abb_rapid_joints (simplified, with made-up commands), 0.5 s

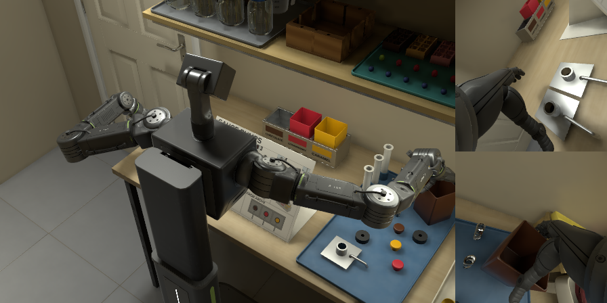R joints 66 73 -71 75 61 -54 42, 561 -557 131, 0 0 -100, 85 -52 0, 81, tips 12 -31 89, 18 98 98, 4 93 103, -11 96 98, -24 93 82. L joints 108 134 -114 120 100 -60 -47, 253 471 113, 1 0 -100, -87 49 -1, 81, tips 12 31 88, 18 -111 90, 3 -110 91, -11 -111 88, -26 -105 69. Torso joints 772. Base. Camera -767 -805 1391, 56 50 -66, 62 -78 -6
T_ROB_R: MoveAbsJ [66.0,72.7,-71.5,75.0,60.6,-54.1,41.9], v10, fine, tool0;
T_ROB_R: g_MoveTo 80.6;
T_ROB_R: Set_thumb [11.8,-30.7,89.0];
T_ROB_R: Set_index [18.0,98.5,97.8];
T_ROB_R: Set_middle [3.6,93.3,103.1];
T_ROB_R: Set_ring [-10.6,96.3,98.2];
T_ROB_R: Set_little [-24.2,93.3,82.0];
T_ROB_L: MoveAbsJ [108.3,133.6,-114.0,120.4,100.4,-59.7,-47.4], v10, fine, tool0;
T_ROB_L: g_MoveTo 80.6;
T_ROB_L: Set_thumb [12.5,31.1,88.3];
T_ROB_L: Set_index [18.2,-110.6,89.9];
T_ROB_L: Set_middle [3.4,-110.4,90.5];
T_ROB_L: Set_ring [-10.8,-110.8,87.6];
T_ROB_L: Set_little [-25.9,-105.3,69.5];
Set_torso [771.7];
Set_base [0.0,0.0,0.0];

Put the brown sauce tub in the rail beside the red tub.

T_ROB_R: MoveAbsJ [66.3,73.4,-71.3,76.1,60.4,-55.1,42.6], v20, fine, tool0;
T_ROB_R: Set_thumb [12.3,-28.6,92.1];
T_ROB_R: Set_index [18.0,104.5,94.8];
T_ROB_R: Set_middle [3.6,105.6,95.6];
T_ROB_R: Set_ring [-10.6,105.6,92.5];
T_ROB_R: Set_little [-25.1,101.4,74.0];
T_ROB_L: Set_thumb [12.8,31.0,88.2];
T_ROB_L: Set_middle [3.5,-110.8,90.3];
T_ROB_L: Set_ring [-10.8,-110.6,87.8];
T_ROB_L: Set_little [-25.9,-105.1,70.6];
Set_base [-0.1,0.0,0.0];
